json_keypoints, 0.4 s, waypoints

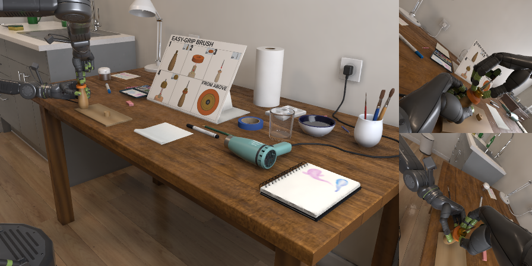R 467 -51 121, -1 -2 -100, 48 88 -3, 16, tips 14 32 123, 24 64 125, 6 61 124, -10 40 62, -21 40 56. L 470 -49 74, 17 -98 -9, -98 -16 -6, 20, tips 15 -25 125, 21 -59 125, 4 -61 124, -13 -64 121, -28 -61 109. Base. Camera -193 -1395 476, 64 67 -37, 72 -69 0
{"right": {"points": [468.3, -47.7, 241.1, 458.2, -66.3, 121.7, 475.5, -34.8, 120.7], "thumb": [13.6, 31.9, 123.4], "index": [24.0, 64.5, 125.2], "middle": [6.0, 61.1, 124.3], "ring": [-9.9, 40.4, 61.8], "little": [-20.7, 39.8, 55.7]}, "left": {"points": [449.7, 68.6, 84.8, 450.2, -52.5, 73.2, 489.6, -46.0, 75.5], "thumb": [15.2, -25.0, 124.5], "index": [20.7, -58.5, 125.2], "middle": [4.2, -61.4, 124.4], "ring": [-12.7, -64.3, 121.5], "little": [-27.7, -60.8, 108.7]}, "base": [0.0, 0.0, 0.000]}

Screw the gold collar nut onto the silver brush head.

{"right": {"points": [467.8, -47.1, 240.2, 456.8, -54.1, 120.4, 476.2, -45.3, 120.0], "thumb": [17.1, 47.0, 118.6], "index": [22.5, 55.8, 123.0], "middle": [6.0, 54.2, 122.3], "ring": [-9.8, 40.8, 57.5], "little": [-20.7, 40.0, 53.3]}, "left": {"points": [450.2, 68.8, 83.7, 458.4, -51.1, 72.4, 482.9, -47.0, 73.7], "thumb": [15.1, -53.0, 115.2], "index": [20.4, -43.2, 118.7], "middle": [4.9, -52.9, 121.0], "ring": [-12.5, -60.6, 120.5], "little": [-27.7, -60.6, 108.7]}, "base": [0.0, -0.1, 0.000]}
